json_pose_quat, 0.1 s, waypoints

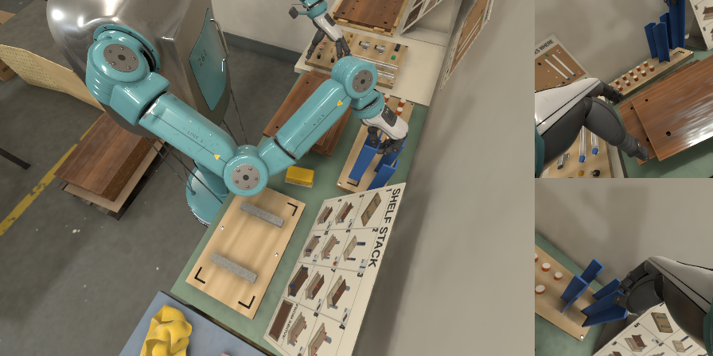R 591 -193 227, 0 0 -100, 95 -32 0, 0, tips 15 38 124, 21 52 125, 5 52 125. L 452 183 160, -7 -23 -97, -95 32 -1, 96, tips 15 12 123, 21 -106 124, 4 -106 125. Base. Camera 404 -595 808, -12 44 -89, 99 14 -6
{"right": {"position": [0.591, -0.193, 0.227], "rotation": [0.001, -0.812, -0.583, 0.000], "gripper": 0.000, "thumb": [0.015, 0.038, 0.124], "index": [0.021, 0.052, 0.125], "middle": [0.005, 0.052, 0.125]}, "left": {"position": [0.452, 0.183, 0.160], "rotation": [0.099, 0.579, -0.806, 0.074], "gripper": 0.096, "thumb": [0.015, 0.012, 0.123], "index": [0.021, -0.106, 0.124], "middle": [0.004, -0.106, 0.125]}, "base": [0.000, 0.000, 0.000]}

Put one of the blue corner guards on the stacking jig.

{"right": {"position": [0.591, -0.194, 0.232], "rotation": [-0.003, -0.809, -0.587, 0.001], "thumb": [0.019, 0.065, 0.112], "index": [0.020, 0.037, 0.118], "middle": [0.005, 0.041, 0.119]}, "left": {"rotation": [0.100, 0.580, -0.806, 0.071], "thumb": [0.015, 0.013, 0.123], "index": [0.021, -0.105, 0.124]}}
